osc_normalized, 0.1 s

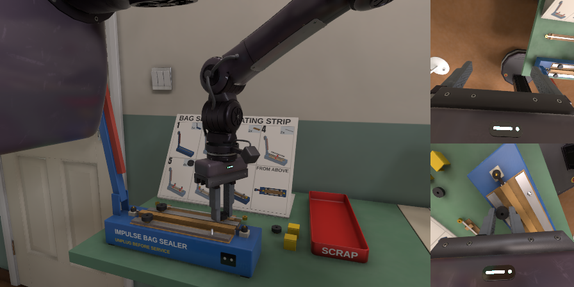R 390 -176 87, 0 0 -100, -87 50 0, 24. L 494 288 347, 0 0 -100, 0 -100 0, 110. Base. Camera -130 -349 341, 92 33 -18, 34 -94 0

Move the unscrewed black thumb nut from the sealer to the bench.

[0.000, 0.000, 0.000, -0.006, 0.004, 0.314, 0.63, 0.000, 0.000, 0.000, 0.000, 0.000, 0.000, -1.00, 0.000, 0.000, 0.000]
